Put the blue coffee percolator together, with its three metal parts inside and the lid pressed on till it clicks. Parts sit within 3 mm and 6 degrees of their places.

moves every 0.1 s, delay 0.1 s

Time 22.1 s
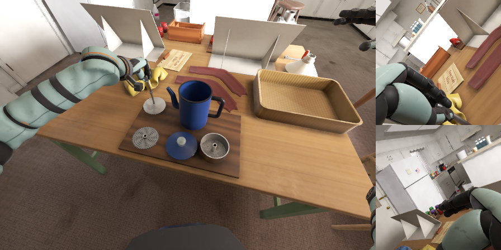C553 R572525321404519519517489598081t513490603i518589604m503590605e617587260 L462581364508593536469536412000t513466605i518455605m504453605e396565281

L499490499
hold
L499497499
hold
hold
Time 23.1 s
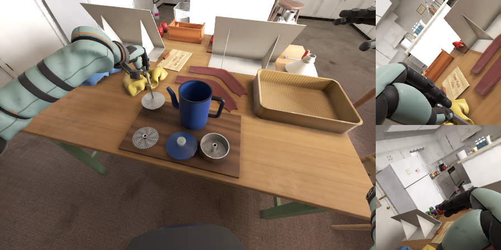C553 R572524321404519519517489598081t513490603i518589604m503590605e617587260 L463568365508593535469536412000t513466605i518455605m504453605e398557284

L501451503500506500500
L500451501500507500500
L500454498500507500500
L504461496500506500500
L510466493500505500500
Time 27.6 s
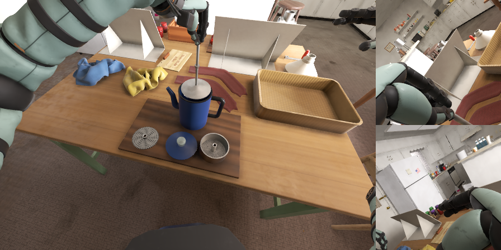C553 R575526319404519520518489598081t513490603i518589604m503590605e619588258 L510542346519594527439533427000t514467605i518455605m503453605e424540294

L497505497
L498505497
L499504498
hold
hold
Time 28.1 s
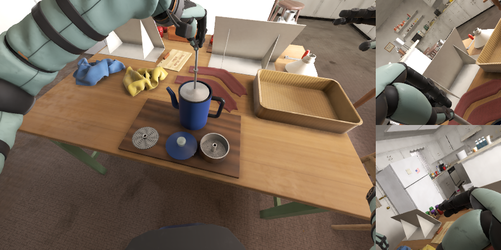C553 R575526319404519520518489598081t513490603i518589604m503590605e619588258 L509545345519594527440533427000t514467605i518455605m503453605e423542293

hold
L499508499500500501500
L499519500
L500528501499500501500
L501534502497500501500
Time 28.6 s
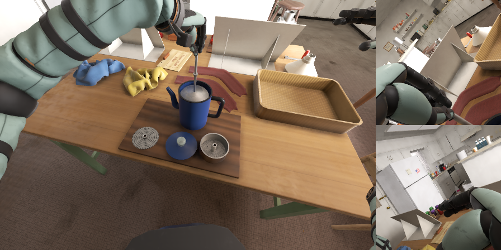C553 R575526319404519520518489598081t513490603i518589604m503590605e619588258 L509550346517595527439532427000t514467605i518455605m503453605e423544294

L501537502497500502500
L501537502498500502500
L501536501498500501500
L500534501498500501500
L499529501
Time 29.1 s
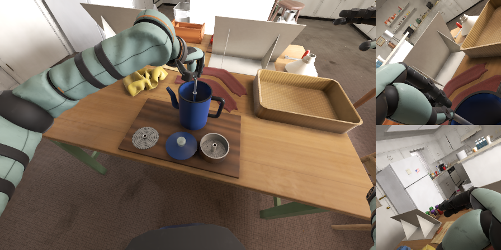C553 R575526319404519520518489598081t513490603i518589604m503590605e619588258 L510572347515596522438526426000t514467605i518455605m503453605e423558293

L500523500
L500515499
L499509498
L499506498
L499505499
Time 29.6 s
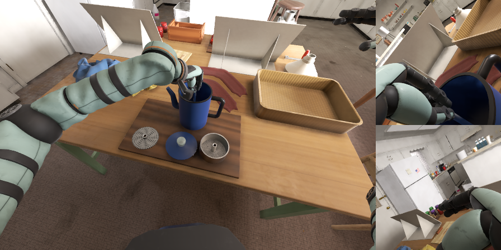C554 R575526319404519520518489598081t513490603i518589604m503590605e619588258 L510583347514597521438526426000t514467605i518455605m503453605e423563292

hold
hold
hold
L499498501
L499497502
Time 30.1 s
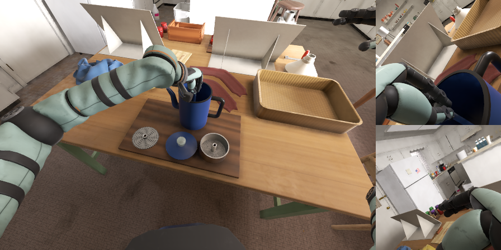C553 R575526319404519520518489598081t513490603i518589604m503590605e619588258 L510584348514597522438526426000t514466605i518455605m503453605e423564292

hold
L499498500
L499499500
L499500499
L499500499
hold
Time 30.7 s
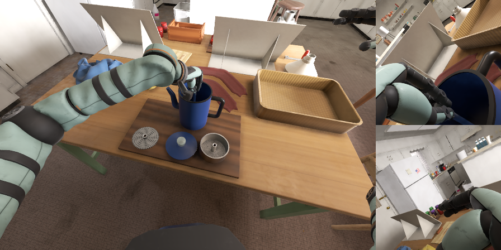C553 R575526319404519520518489598081t513490603i518589604m503590605e619588258 L510584349514597522438526426000t514466605i518455605m503453605e423564292

hold
L499500499t499496498m500502499
Lt499500499i499499500m500499500
Lt499506500i500494500m500495500
Lt499511500i500490500m500492500
Lt499511500i500490500m500492500
Li500494500m500495500
Lt500503500
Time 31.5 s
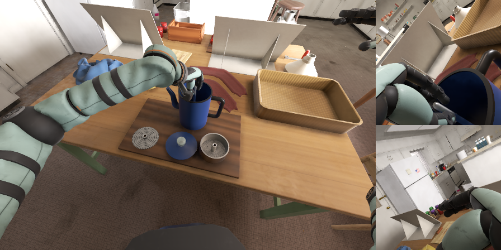C553 R575526319404519520518489598081t513490603i518589604m503590605e619588258 L510584349514597521438525426017t513475604i518445605m503445605e423564292

hold
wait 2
Lt500495500i500505500m500505500
hold
Li500505500
Lt500496500i500505500m500505500
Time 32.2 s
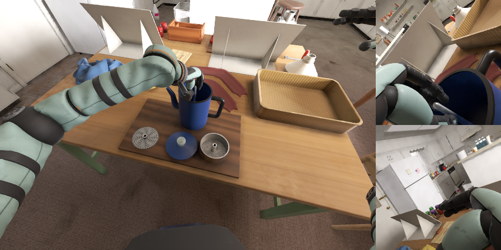C553 R575526319404519520518489598081t513490603i518589604m503590605e619588258 L510584349514597521438525426014t513474604i518447605m503447605e423564292

Lt500496500i500505500m500505500
Li500505500m500505500
Lt500496500i500506500m500505500
Lt500496500i500506500m500505500
Lt499500500i500503500m500501500
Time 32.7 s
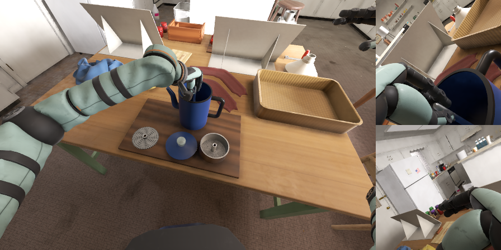C553 R575526319404519520518489598081t513490603i518589604m503590605e619588258 L510584349514597521438526426002t513469605i518454606m503454606e423564292

Lt500497499i499502499m500501499
L499498499i499502498
Lt500494499i499504499m500503499
hold
Lt500495499
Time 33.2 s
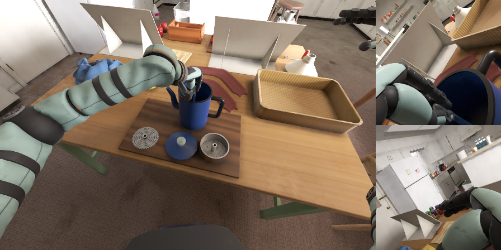C553 R575526319404519520518489598081t513490603i518589604m503590605e619588258 L510584349514597521438525426000t513468605i518456606m503455606e423564292

hold
hold
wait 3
L499500499
L499501499
hold
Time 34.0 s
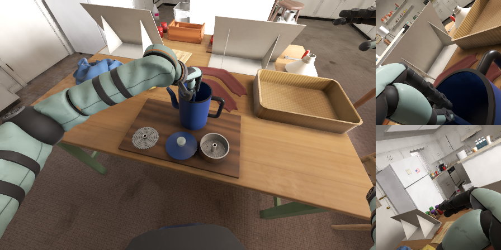C553 R575526319404519520518489598081t513490603i518589604m503590605e619588258 L510584349514597522438526426000t513468605i517457606m503455606e423564292

L499500499
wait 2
L500498498
L500497497
L500497496
L500498496
